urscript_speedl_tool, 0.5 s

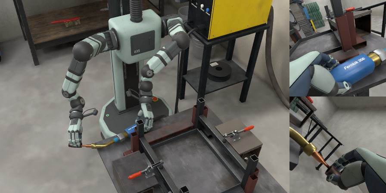R -315 1165 979, 11 82 -56, -12 -55 -83, 16, tips 12 23 105, 17 52 106, 4 52 105, -11 52 102. L -35 1157 1074, -43 82 -38, -56 8 82, 36, tips 13 -14 105, 17 -62 105, 3 -62 105, -11 -60 102. Camera 1875, -1 67 75, 100 1 0

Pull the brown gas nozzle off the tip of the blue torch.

speedl(in_tool([-0.085, 0.002, -0.014, 0.01, 0.00, 0.00]), a=5) # right
rq_move(252) # right
set_thumb([0.000, 0.000, 0.000]) # right
set_index([0.000, 0.000, 0.000]) # right
set_middle([0.001, 0.001, 0.003]) # right
set_ring([0.000, 0.000, 0.000]) # right
speedl(in_tool([-0.012, -0.008, -0.007, -0.02, 0.01, 0.05]), a=5) # left
rq_move(187) # left
set_thumb([0.000, 0.000, 0.000]) # left
set_index([0.000, 0.000, 0.000]) # left
set_middle([0.000, 0.000, 0.000]) # left
set_ring([0.000, 0.000, 0.000]) # left
